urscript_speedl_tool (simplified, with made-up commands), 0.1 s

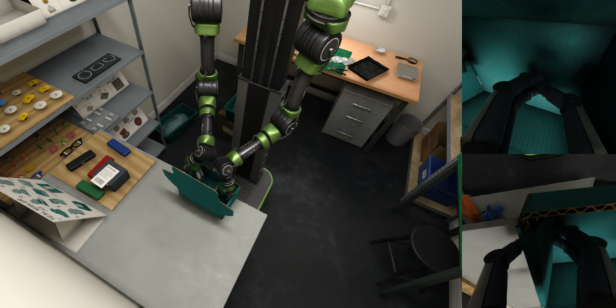R -132 1158 693, -7 98 -16, 86 -2 -51, 28, tips 0 -16 146, 12 30 147, -12 29 147. L 9 1162 585, -33 94 0, 81 28 -52, 0, tips 0 -4 141, 12 -1 142, -12 0 145. Base. Camera 1979, 5 80 60, 100 -6 0

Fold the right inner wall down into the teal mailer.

right: speedl(in_tool([0.000, 0.000, 0.000, 0.00, 0.00, 0.00]), a=5)
right: rq_move(251)
right: set_thumb([0.000, 0.093, -0.048])
right: set_index([0.000, -0.078, -0.019])
right: set_middle([0.000, -0.079, -0.020])
left: speedl(in_tool([0.000, 0.000, 0.000, 0.00, 0.00, 0.00]), a=5)
left: rq_move(255)
left: set_thumb([0.000, 0.000, 0.000])
left: set_index([0.000, 0.000, 0.000])
left: set_middle([0.000, 0.000, 0.000])
set_base([0.000, 0.000, 0.00])
